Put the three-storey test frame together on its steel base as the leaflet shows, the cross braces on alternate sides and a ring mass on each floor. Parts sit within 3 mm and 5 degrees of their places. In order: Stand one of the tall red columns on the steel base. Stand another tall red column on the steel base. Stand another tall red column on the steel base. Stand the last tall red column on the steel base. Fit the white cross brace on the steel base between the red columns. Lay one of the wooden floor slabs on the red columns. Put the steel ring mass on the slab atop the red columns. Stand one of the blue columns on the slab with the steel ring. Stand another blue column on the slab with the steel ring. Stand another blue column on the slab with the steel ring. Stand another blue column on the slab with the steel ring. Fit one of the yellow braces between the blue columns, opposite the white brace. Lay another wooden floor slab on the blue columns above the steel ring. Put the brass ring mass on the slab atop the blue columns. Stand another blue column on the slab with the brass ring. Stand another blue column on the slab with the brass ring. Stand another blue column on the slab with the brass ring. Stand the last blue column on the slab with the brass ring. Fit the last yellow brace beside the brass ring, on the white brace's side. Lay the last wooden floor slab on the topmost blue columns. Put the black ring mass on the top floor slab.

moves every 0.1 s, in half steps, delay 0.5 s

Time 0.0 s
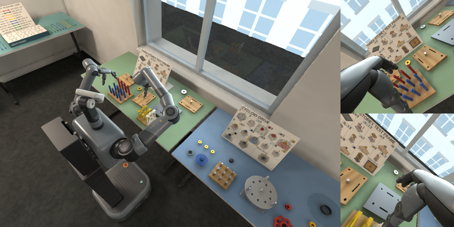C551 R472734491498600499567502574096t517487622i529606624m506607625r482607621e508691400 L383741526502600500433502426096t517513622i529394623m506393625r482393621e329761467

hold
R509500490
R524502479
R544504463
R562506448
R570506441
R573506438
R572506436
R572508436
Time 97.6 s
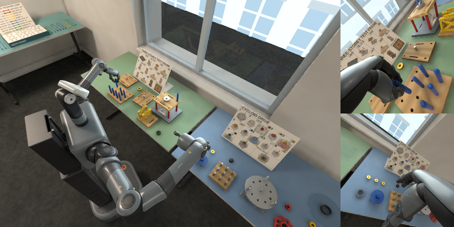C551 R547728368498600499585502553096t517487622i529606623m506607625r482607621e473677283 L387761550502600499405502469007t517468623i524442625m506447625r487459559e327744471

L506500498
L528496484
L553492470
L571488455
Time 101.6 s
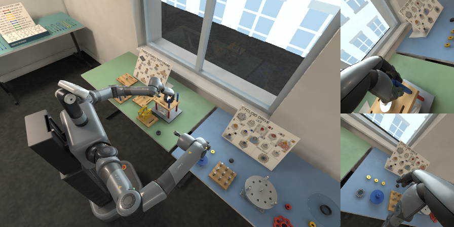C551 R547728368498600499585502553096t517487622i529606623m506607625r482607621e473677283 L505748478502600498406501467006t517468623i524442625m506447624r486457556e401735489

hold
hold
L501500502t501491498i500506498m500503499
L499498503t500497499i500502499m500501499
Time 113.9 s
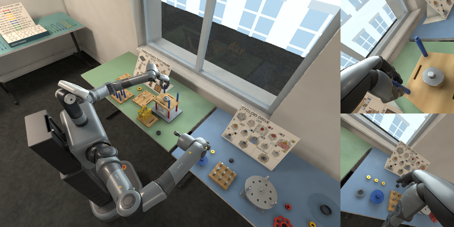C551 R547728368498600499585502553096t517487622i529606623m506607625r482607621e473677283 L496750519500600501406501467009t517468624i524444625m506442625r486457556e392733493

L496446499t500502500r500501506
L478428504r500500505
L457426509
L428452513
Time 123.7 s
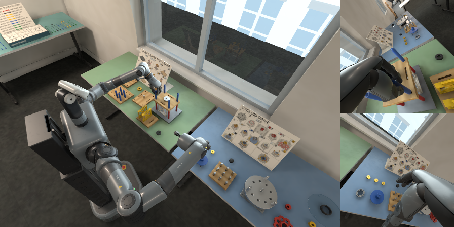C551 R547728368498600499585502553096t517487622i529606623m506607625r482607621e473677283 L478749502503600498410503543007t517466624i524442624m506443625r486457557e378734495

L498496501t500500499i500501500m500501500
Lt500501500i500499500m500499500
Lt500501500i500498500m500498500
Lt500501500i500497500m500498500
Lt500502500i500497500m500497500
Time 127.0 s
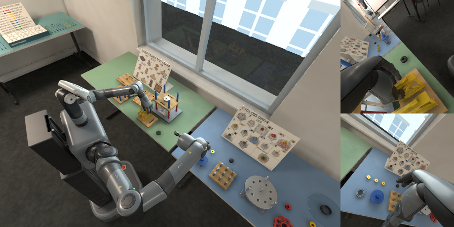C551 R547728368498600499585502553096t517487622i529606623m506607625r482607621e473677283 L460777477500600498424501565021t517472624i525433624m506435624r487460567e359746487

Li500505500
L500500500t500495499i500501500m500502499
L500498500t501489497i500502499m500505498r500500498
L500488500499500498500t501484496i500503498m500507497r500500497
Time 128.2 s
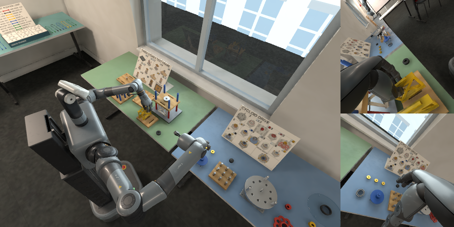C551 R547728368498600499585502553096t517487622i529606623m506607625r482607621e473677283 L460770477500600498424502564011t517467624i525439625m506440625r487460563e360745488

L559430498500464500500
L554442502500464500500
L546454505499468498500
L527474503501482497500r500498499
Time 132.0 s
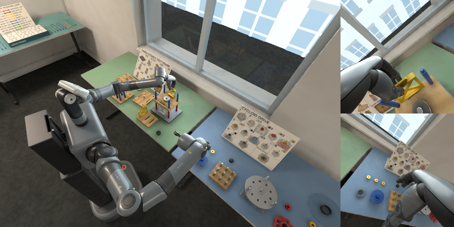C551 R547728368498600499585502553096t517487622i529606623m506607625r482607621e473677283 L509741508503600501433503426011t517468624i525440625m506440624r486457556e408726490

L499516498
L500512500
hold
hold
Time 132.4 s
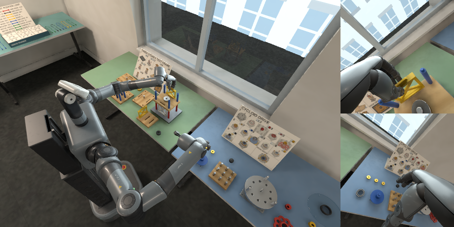C551 R547728368498600499585502553096t517487622i529606623m506607625r482607621e473677283 L509742509504600498432501427011t517468624i525440625m506440624r486457556e407727490

Lt501491498i500505499m500504499
L498500501t500497499i500502499m500501499
Lt500501500i500499500m500499500
Lt500501500i500499500m500499500
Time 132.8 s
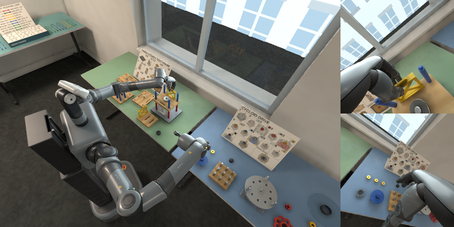C551 R547728368498600499585502553096t517487622i529606623m506607625r482607621e473677283 L509745508504600498432502427011t516468623i525440624m506440624r486457556e406728489

Lt500502500i500498500m500498500
Lt500502500i500498500m500497500
Lt500506500i501494500m500493500r500501502
L500494500t500509500i501490500m500489500r500501505
L500472500r500501505
L496448501r500501505
L472438510500496500500r500501505
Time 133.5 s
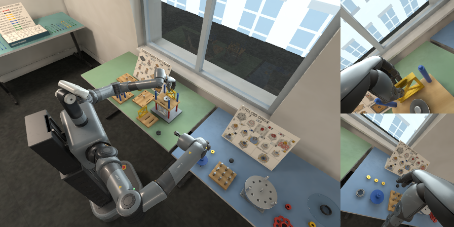C551 R547728368498600499585502553096t517487622i529606623m506607625r482607621e473677283 L509745508504600498432501427015t516470624i525438624m506438624r486457556e406728489

L446442522500490500500i500499500r500501504
L423474534501486502500r500501504e447500525
L412510540501486502500e428514526
L410532539499486503500
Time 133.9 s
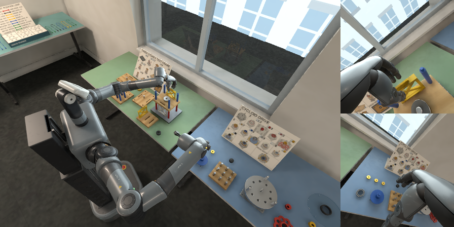C551 R547728368498600499585502553096t517487622i529606623m506607625r482607621e473677283 L509741509504600498432502427034t516478624i526429624m506428624r487458561e407727489

L411542536499484503500
L413550536501484502500
L415556535501486502500
L417558534501486502500
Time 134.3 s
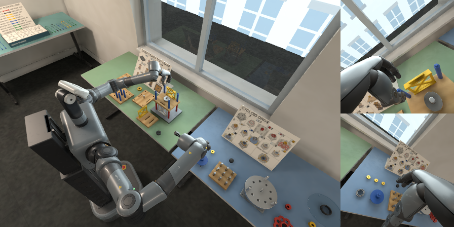C551 R547728368498600500585502553096t517487622i529606623m506607625r482607621e473677283 L496733514504600499438502422036t516480624i526427624m506427624r487459566e401725493

L419562535501486502500
L425568533499488503500
L431574531499490503500
L438582529501490502500e434514481
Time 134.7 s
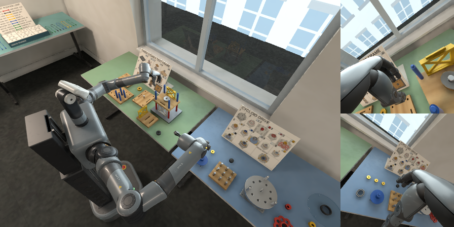C551 R547728368498600500585502553096t517487622i529606623m506607625r482607621e473677283 L477742522504600500447502415036t516480624i526427624m506427624r487460567e383731496

L447588523501490502500
L460590514500494500500
L471588508500496500500
L484576504
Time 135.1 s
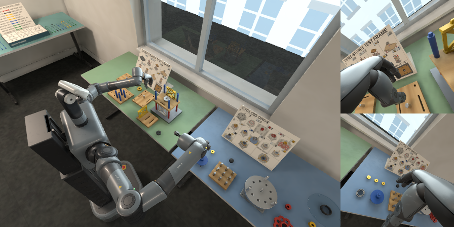C551 R547728368498600500585502553096t517487622i529606623m506607625r482607621e473677283 L460757529503600500455501410036t516480624i526427624m506427624r487460567e365737494

L496558501
L500532500
hold
hold
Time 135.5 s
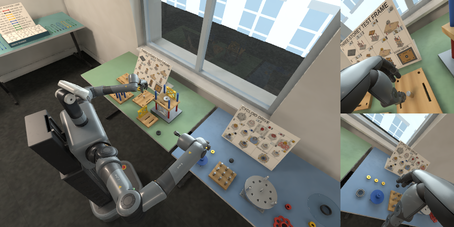C551 R547728368498600499585502553096t517487622i529606623m506607625r482607621e473677283 L449776534502600500461501408036t516480624i526427624m506427624r487460567e353741489

hold
hold
L502520499502498499500t501497500i500502500m500502500
L503542497t501495500i500504500m500504500
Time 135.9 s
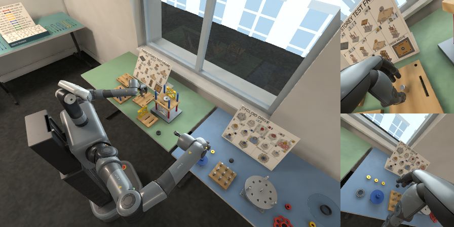C551 R547728368498600499585502553096t517487622i529606623m506607625r482607621e473677283 L448786534502600500461501408036t516480624i526427624m506427624r487460567e351745486

L503544497m500504500
L502532499t500495500i500504500m500504500
L502518499t500496500i500504500m500504500
Lt500496500i500504500m500504500
Lt500496500i500504500m500504500
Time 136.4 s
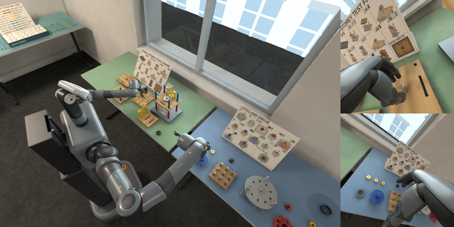C551 R547728368498600499585502553096t517487622i529606623m506607625r482607621e473677283 L448789534502600501462502407034t517478624i526428624m506428624r487460567e352745486

Lt500496500i500504500m500504500
Lt500496500i500504500m500504500
Lt500496500i500504500m500505500
Lt500496500i500504500m500505500
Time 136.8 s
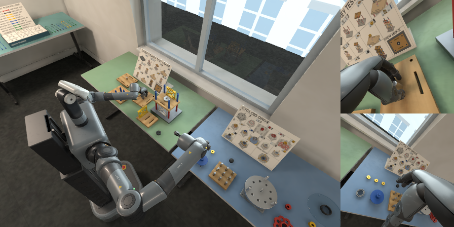C551 R547728368498600499585502553096t517487622i529606623m506607625r482607621e473677283 L449795534502600501462502408023t517473624i525433624m506433624r487460567e352748484

Lt500496500i500504500m500505500
Lt500501500i500504500m500499500
Li500505500m500499500
L499498498i500505500
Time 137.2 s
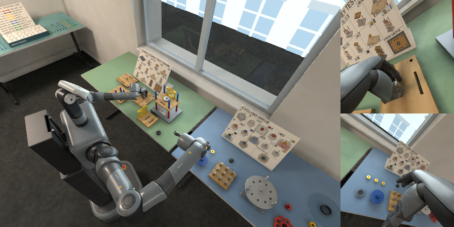C551 R547728368498600499585502553096t517487622i529606623m506607625r482607621e473677283 L449795534502600501462502408014t517468624i525438624m506438624r487460567e352748484

L497490499t500493498i500502499m500504499
L497480499t501483495i500506497m500508497r500500497e495486508
L497460499500502500500t501482494i500506497m500508496e496482512
L500440500t502482494i499507497m500510495r500500497e497480514
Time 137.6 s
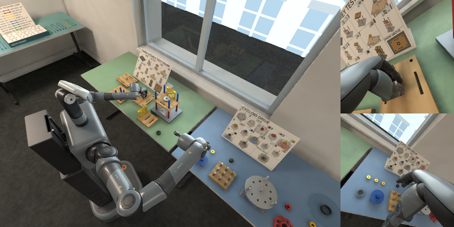C551 R547728368498600499585502553096t517487622i529606623m506607625r482607621e473677283 L449795534502600501462502408010t517468624i524442625m506440625r487460567e352748484

L504418499500504500500t502481493i499507497m500513494r500500497
L507400495500506500500t502479492i499508497m500515493r500500497
L510396492500508500500t502476490i499509496m500517492
L511398490501512502500t503474487i499510495m500518490r500500497
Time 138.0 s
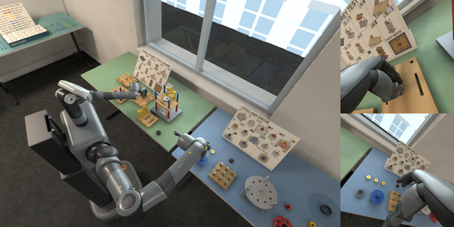C551 R547728368498600499585502553096t517487622i529606623m506607625r482607621e473677283 L448792533502600501462501408005t517465623i524446624m506439625r487460565e352747485

L518398485501518502500t503473486i499510495m500519489
L525398480500522500500t503472487i499509496m500521489r500499497
L532404478500528500500e526464525
L538412476500532500500e532464525
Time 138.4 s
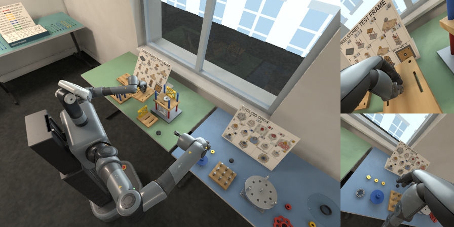C551 R547728368498600499585502553096t517487622i529606623m506607625r482607621e473677283 L449774533502600501459502409003t518462623i524447623m506439625r487460562e351742488

L538424476498532501500t502474487i500506497m500522488r500499498e533470520
L536438476498532501500
L531454480500528500500t502475488i499507497r500499499
L526468482499522498500
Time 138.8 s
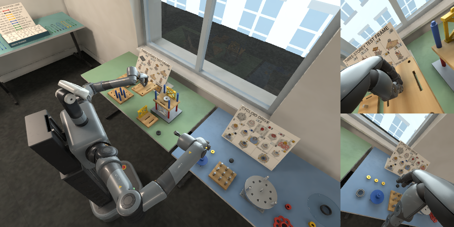C551 R547728368498600499585502553096t517487622i529606623m506607625r482607621e473677283 L454752529502600501446502416000t518461622i524450622m506438625r487459559e355735493

L513482489499514498500
hold
hold
hold
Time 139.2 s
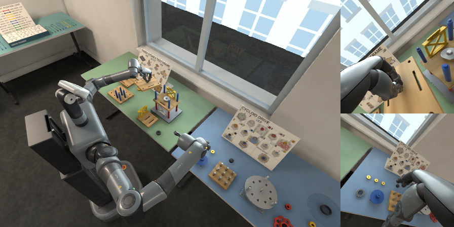C551 R547728368498600499585502553096t517487622i529606623m506607625r482607621e473677283 L462737524501600500427501432000t517461622i524452621m506438626r487458556e362728498

L504482499500502500500
L509464495502508499500
L518458485502518499500
L526460478502528499500
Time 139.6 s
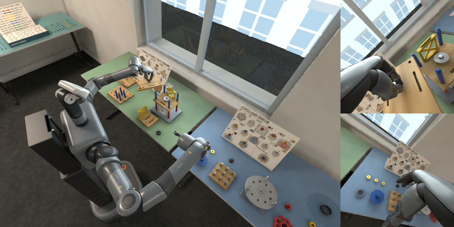C551 R547728368498600499585502553096t517487622i529606623m506607625r482607621e473677283 L464734523502600500421501438000t517461622i524452622m506438626r486457557e365727498

L534466475504534499500
L536472476503536497500
L535476474503536497500
L535480473503536497500
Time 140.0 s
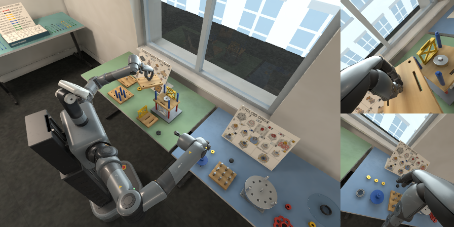C551 R547728368498600499585502553096t517487622i529606623m506607625r482607621e473677283 L465730522502600500419502442000t517461622i524452622m506438626r486457557e367726499

L535482473503536497500
L535484473501536497500t504475488m500523486
L535486473501536497500
L535488474503536497500
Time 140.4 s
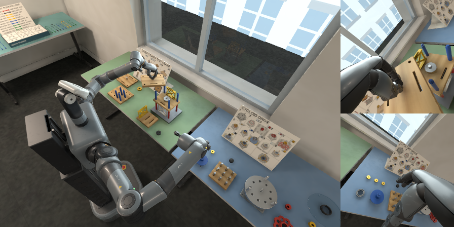C551 R547728368498600499585502553096t517487622i529606623m506607625r482607621e473677283 L473723517504600502407504464000t517461622i524452622m506438626r486457557e373723500

L535490473502536495500
L535490473501536496500
L535494473501536496500
L535498473501536496500
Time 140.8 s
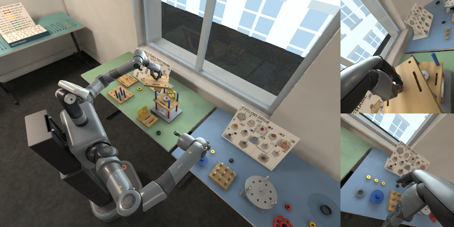C551 R547728368498600499585502553096t517487622i529606623m506607625r482607621e473677283 L481720512506600502401506492000t517461622i524452622m506438626r486457557e380721500

L535506473501536496500
L534514475501534496500
L527528480501528497500
L520538484501520497500
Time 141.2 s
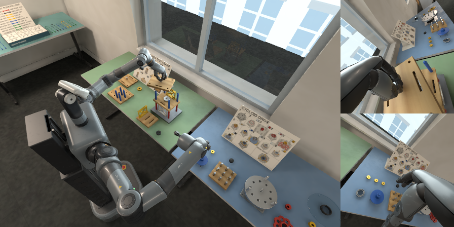C551 R547728368498600499585502553096t517487622i529606623m506607625r482607621e473677283 L489719506509600501402509519000t517461622i524452621m506438625r486457557e388720499

L509540490499510498500
L501536497
L497520499
hold
